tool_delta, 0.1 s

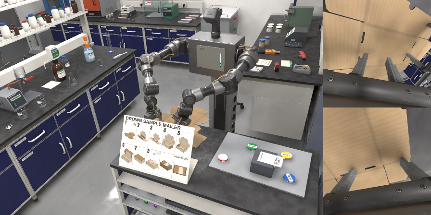R -152 1090 1472, 0 100 0, -71 0 -70, 110. L 14 1053 1394, -24 90 37, -73 -42 54, 45. Base. Camera 1995, -5 54 84, 100 9 0

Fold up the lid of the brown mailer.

R494500501501500501500 L500500500
